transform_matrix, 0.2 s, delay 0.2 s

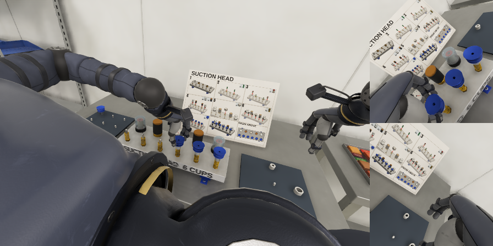R 490 -443 207, 0 0 -100, 100 -2 0, 52, tips 15 13 124, 24 80 126, 6 80 126, -10 40 66, -21 39 60. L 443 -64 126, 0 -1 -100, -93 36 0, 30, tips 16 -22 124, 24 -68 126, 6 -67 126, -10 -43 56, -22 -42 51. Base. Camera 20 -189 489, 81 21 -55, 30 -95 8
right matrix: 0.023 1.000 0.001 0.490 1.000 -0.023 0.002 -0.443 0.002 0.001 -1.000 0.207; gripper: 0.052; thumb: 0.015 0.013 0.124; index: 0.024 0.080 0.126; middle: 0.006 0.080 0.126; ring: -0.010 0.040 0.066; little: -0.021 0.039 0.060
left matrix: -0.359 -0.933 -0.003 0.443 -0.933 0.359 -0.009 -0.064 0.010 0.000 -1.000 0.126; gripper: 0.030; thumb: 0.016 -0.022 0.124; index: 0.024 -0.068 0.126; middle: 0.006 -0.067 0.126; ring: -0.010 -0.043 0.056; little: -0.022 -0.042 0.051
base: 0.000 0.000 0.000

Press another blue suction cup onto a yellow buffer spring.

right matrix: 0.023 1.000 0.001 0.490 1.000 -0.023 0.001 -0.442 0.001 0.001 -1.000 0.206; index: 0.024 0.079 0.126; middle: 0.006 0.079 0.126; little: -0.022 0.039 0.059
left matrix: -0.359 -0.933 -0.003 0.444 -0.933 0.359 -0.009 -0.063 0.009 0.000 -1.000 0.127; gripper: 0.039; thumb: 0.015 -0.018 0.124; index: 0.024 -0.073 0.126; middle: 0.006 -0.072 0.126; little: -0.021 -0.042 0.051
base: 0.000 0.000 0.001
